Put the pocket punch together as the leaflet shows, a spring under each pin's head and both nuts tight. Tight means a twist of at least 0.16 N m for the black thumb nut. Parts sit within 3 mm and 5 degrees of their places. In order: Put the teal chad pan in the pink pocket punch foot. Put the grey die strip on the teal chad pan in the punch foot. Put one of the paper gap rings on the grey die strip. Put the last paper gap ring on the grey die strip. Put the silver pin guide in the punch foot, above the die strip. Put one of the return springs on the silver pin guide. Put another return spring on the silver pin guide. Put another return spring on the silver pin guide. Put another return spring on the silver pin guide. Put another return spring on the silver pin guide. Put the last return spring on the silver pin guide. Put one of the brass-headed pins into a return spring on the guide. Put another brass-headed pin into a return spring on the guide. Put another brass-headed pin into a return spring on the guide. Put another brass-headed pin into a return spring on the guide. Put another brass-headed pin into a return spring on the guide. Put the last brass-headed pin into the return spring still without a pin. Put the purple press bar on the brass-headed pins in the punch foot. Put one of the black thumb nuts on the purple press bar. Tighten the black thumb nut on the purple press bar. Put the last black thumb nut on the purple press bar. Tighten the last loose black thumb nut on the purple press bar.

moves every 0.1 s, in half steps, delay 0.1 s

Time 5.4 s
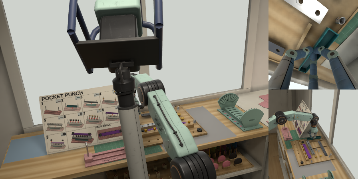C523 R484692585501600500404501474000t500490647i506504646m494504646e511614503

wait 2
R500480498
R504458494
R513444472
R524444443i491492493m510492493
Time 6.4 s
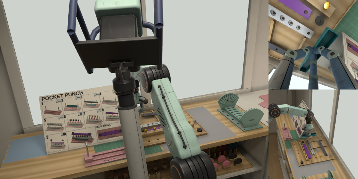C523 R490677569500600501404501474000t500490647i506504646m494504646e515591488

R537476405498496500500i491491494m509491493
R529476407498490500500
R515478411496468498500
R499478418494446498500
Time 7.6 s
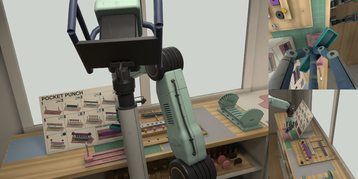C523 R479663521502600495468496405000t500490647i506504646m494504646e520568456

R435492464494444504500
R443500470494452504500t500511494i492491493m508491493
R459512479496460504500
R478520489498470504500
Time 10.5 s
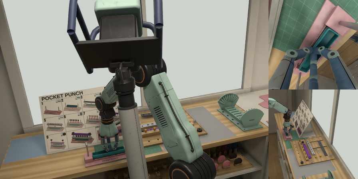C523 R457690514498600499527499404000t500490647i506505646m494505646e507576464

hold
hold
hold
Rt500507496i492494494m509494494
Rt500503499i497498499m503498499
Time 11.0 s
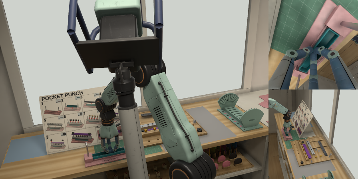C523 R458692514498600499527500404000t500490647i506505646m494505646e507576464

Rt500499500i501501500m499501500
Rt500497500i503502500m497502500
Rt500495499i504502499m496502499
Rt500494500i505502500m494502500
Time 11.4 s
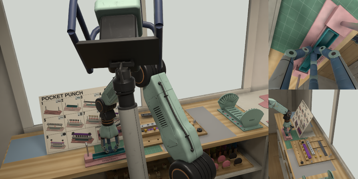C523 R457692514498600499527500404006t500488647i508506646m492506646e507576464

Rt500497500i505501500
hold
hold
R500498500i501500501m499500500
R500494500
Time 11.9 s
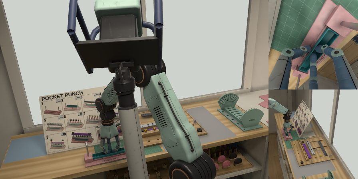C523 R457692514497600499527500404015t500484647i513508646m487508647e507576464

R500476500
R498456498
R498436500
R500420502
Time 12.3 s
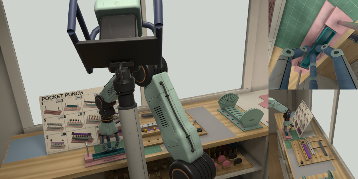C523 R457686514497600499527500404016t500484647i514508647m486508647e508575462

R500414502
R500416500
R498424500
R498438500
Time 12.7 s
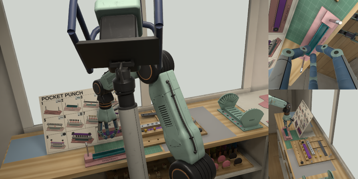C523 R457668514497600499527500404016t500484647i514508647m486508647e514570457

R500452502
R500462502
R500480500
R500494500
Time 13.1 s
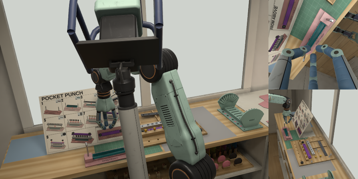C523 R457656514497600499527500404016t500484647i514508647m486508647e516569454

hold
hold
hold
R502492498e502492498
R502478498e502478498
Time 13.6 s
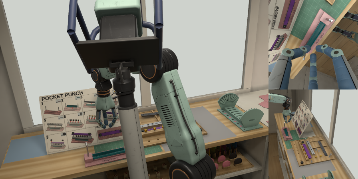C523 R457656514497600499527500404016t500484647i514508647m486508647e516569454

R500464500e500464498
R498452502e500456498
R498446502e502454498
R500452502500500500500e500454498
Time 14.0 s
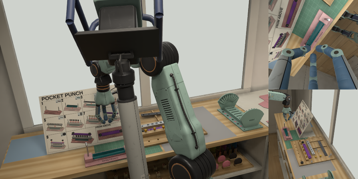C523 R457648514497600499527500404016t500484647i514508647m486508647e516562454

R500456500e500454500
R500458502e500454500
R500458502e498452500
R500460502e498450500
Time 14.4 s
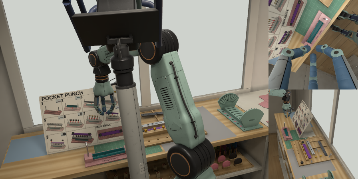C523 R457637514497600499527500404016t500484647i514508647m486508647e516552453

R498460500502500500500e498448500
R498464500e498450500
R500470498500500500500e496452502
R502486498498500500500e494460504
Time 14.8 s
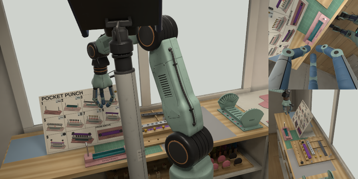C523 R457628515497600500527501404016t500484647i514508647m486508647e516541454

R502498498498500500500
hold
hold
hold
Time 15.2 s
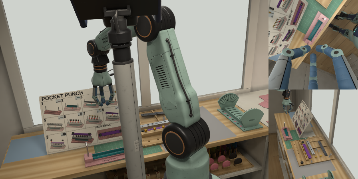C523 R457627515498600498527499404016t500484647i514508647m486508647e515535455

hold
hold
B500496500
B500491500
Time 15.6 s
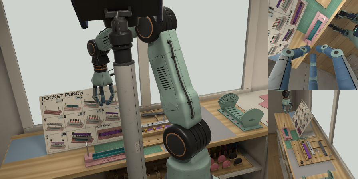C523 R457626514497600499527500404016t500484647i514508647m486508647e515536454

B500485500
B500480500
B499476500
B499472500
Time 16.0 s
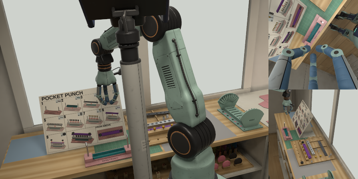C523 R463626516497600499527500404016t500484647i514508647m486508647e520536457

B499470500
B499467500
B499466501
B500465501
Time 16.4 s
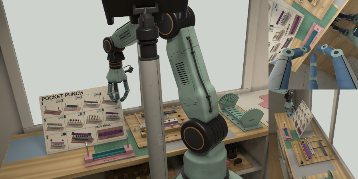C523 R475626522497600499527500404016t500484647i514508647m486508647e533536462

B500465500
R500500500 B499465500
B499467500
B499471500
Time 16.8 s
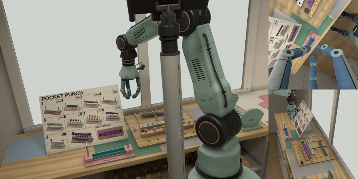C523 R489626529497600499528500404016t500484647i514508647m486508647e547536469

B499473500
B500478500
B500483500
B500488500
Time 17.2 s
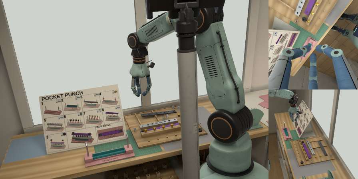C523 R500626533497600499527500404016t500484647i514508647m486508647e557536474

B500493500
hold
hold
hold
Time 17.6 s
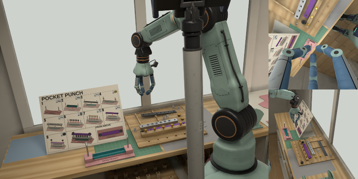C523 R503626535497600499527500404016t500484647i514508647m486508647e561536475

hold
hold
E501500
E514501
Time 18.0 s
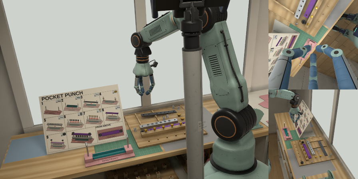C523 R503626535497600499528500404016t500484647i514508647m486508647e561536475

E540502
E569502
E584503
E578503
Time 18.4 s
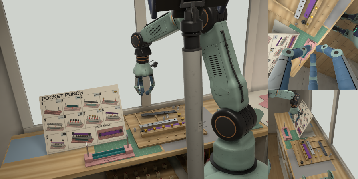C523 R503626535497600499528500404016t500484647i514508647m486508647e561536475

E552502
hold
hold
hold
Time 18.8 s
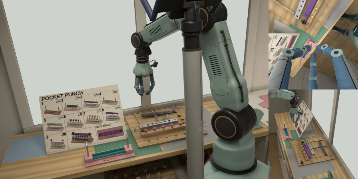C523 R503626535497600499528500404016t500484647i514508647m486508647e561536475

hold
hold
hold
R506514517500522500500t500495500i505503500m495503500
R512528535498544499500t500485500i514508500m486508500
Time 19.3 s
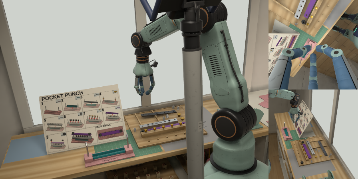C523 R503627535497600499525500403016t500484647i514508647m486508647e561536475

R514536545497556501500
R517540548497564501500
R518540551498568499500
R517540552498568499500
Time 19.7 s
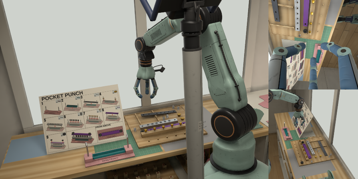C523 R507635545497600498480498402046t500469647i527515647m473515647e558538482

R517542554500568500500
R516544556500566500500
R518544557498566499500
R520546556497568501500
